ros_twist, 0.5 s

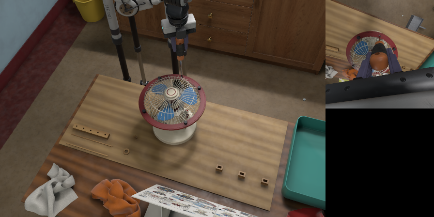R 539 281 372, 3 1 -100, -38 92 0, 31. Base. Camera 1413 462 1297, -54 -17 -83, -19 98 -8

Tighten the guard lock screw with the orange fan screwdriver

twist: {linear: {x: 0.003, y: -0.002, z: 0.015}, angular: {x: 0.00, y: 0.00, z: 0.23}}
gripper: {position: 0.000}
cmd_vel: {linear: {x: 0.000, y: 0.000}, angular: {z: 0.000}}
